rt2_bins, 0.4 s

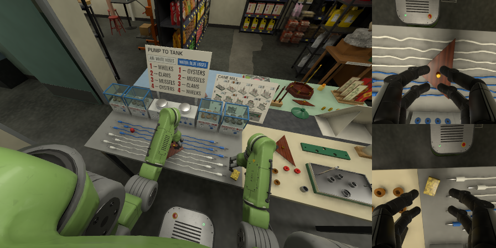R 402 -200 960, -1 0 -100, 2 100 0, 54, tips 18 -35 147, 18 35 147, -18 35 146, -18 -35 146. L 452 178 965, 0 1 -100, -2 100 1, 16, tips 18 17 144, 18 -15 143, -18 -14 143, -18 14 143. Base. Camera 105 18 1655, 59 15 -79, 24 -97 0

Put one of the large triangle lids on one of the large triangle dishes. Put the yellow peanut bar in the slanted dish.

0 128 124 109 127 127 81 145 128 128 128 128 128 128 128 128 128 128 128 128 158 137 109 127 128 130 182 128 134 130 128 118 131 128 118 131 128 139 131 128 128 128
